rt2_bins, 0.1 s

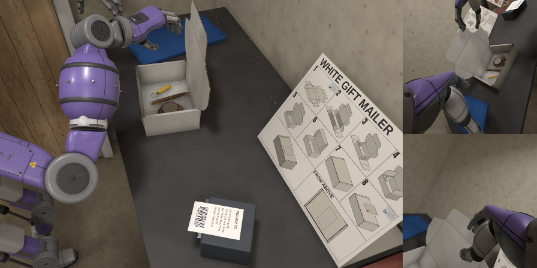R 572 12 1115, 48 30 -82, 78 28 56, 47, tips 15 16 124, 21 77 125, 4 78 126, -13 78 121. L 448 278 1069, 12 27 -96, -86 50 4, 96, tips 15 12 123, 21 -106 124, 4 -106 125, -13 -107 122. Base. Camera 391 -768 1615, 23 64 -74, 94 -35 0

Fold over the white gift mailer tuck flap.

0 133 131 133 127 136 115 129 128 128 128 128 128 128 128 128 128 128 128 128 128 128 128 128 128 128 0 128 128 128 128 128 128 128 128 128 128 128 128 128 128 128
